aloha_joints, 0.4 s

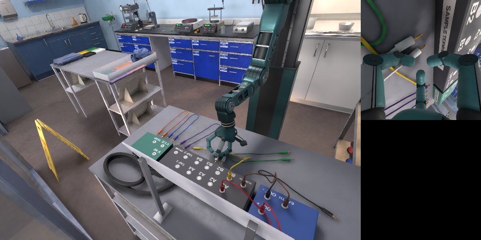R joints 9 13 78 14 -89 26, 538 -56 845, 58 -18 -80, 59 -58 56, 24, tips 0 -21 137, 18 10 137, -17 10 136. Torso joints 791. Base. Camera 1043 224 1503, -59 -54 -60, -59 79 -12
[0.150, 0.219, 1.366, 0.246, -1.556, 0.459, 0.17, 0.000, -0.021, 0.137, 0.018, 0.010, 0.137, -0.017, 0.010, 0.136, 0.791, 0.000, 0.000, 0.000]

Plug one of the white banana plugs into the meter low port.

[0.262, 0.296, 1.208, 0.450, -1.617, 0.358, 0.17, 0.000, -0.021, 0.136, 0.018, 0.010, 0.137, -0.017, 0.011, 0.136, 0.791, 0.000, 0.000, 0.000]
